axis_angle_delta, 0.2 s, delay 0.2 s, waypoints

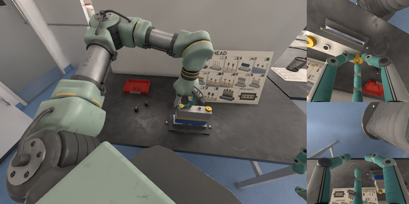R 326 -204 1032, 0 0 -100, 0 100 0, 41, tips 0 -29 146, 24 14 146, -24 14 146. L 428 148 969, 0 0 -100, -99 11 0, 21, tips 0 19 147, 16 -9 147, -16 -10 147. Base. Head 37 46. Camera 90 48 1332, 56 42 -72, 60 -80 0

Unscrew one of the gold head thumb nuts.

right position: 0.0 0.0 0.0; rotation: -0.16 -0.82 0.54 0.1; gripper: 4.1; thumb: 0.0 0.0 0.0; index: 0.0 0.0 0.0; middle: 0.0 0.0 0.0
left position: 0.0 0.0 -0.1; rotation: 0.00 0.00 1.00 50.1; gripper: 0.4; thumb: 0.0 -0.7 -0.4; index: -1.1 0.5 -0.7; middle: 1.1 0.7 -0.6
base: 0.1 0.0 0.0
head: -0.1 0.0
